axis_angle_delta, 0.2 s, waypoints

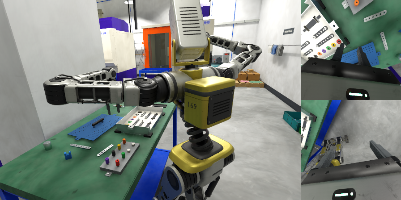R 293 -362 321, 0 0 -100, 0 -100 0, 110. L 338 272 159, 0 0 -100, 7 100 0, 41. Base. Camera -458 479 478, 83 -46 -32, -50 -86 -5

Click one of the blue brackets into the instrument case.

right position: 0.0 0.0 0.0; rotation: -1.00 0.04 -0.06 0.1
left position: -1.3 5.7 -1.9; rotation: 0.26 0.32 -0.91 1.1; gripper: 4.0
base: 0.0 0.0 0.0
